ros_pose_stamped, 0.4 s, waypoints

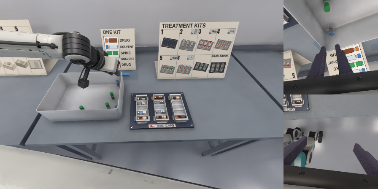R 290 -329 322, 0 0 -100, 0 -100 0, 128. L 529 216 125, 59 -3 -81, 5 100 0, 25. Base. Head 10 52. Camera 144 13 487, 60 11 -79, 17 -98 0
right_pose: {position: {x: 0.2898, y: -0.3289, z: 0.3222}, orientation: {x: -1.000, y: 0.000, z: 0.000, w: 0.001}}
right_gripper: {position: 0.1280}
left_pose: {position: {x: 0.5294, y: 0.2159, z: 0.1253}, orientation: {x: 0.025, y: 0.951, z: -0.006, w: 0.308}}
left_gripper: {position: 0.0252}
base: {forward: 0.0000, left: 0.0000, turn_left: 0.000}
head: {pan: 0.175, tilt: 0.910}

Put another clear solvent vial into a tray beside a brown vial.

right_pose: {position: {x: 0.2899, y: -0.3291, z: 0.3222}, orientation: {x: -1.000, y: 0.000, z: 0.000, w: 0.000}}
left_pose: {position: {x: 0.5341, y: 0.2239, z: 0.0469}, orientation: {x: 0.073, y: 0.937, z: -0.026, w: 0.341}}
base: {forward: 0.0001, left: -0.0001, turn_left: -0.001}
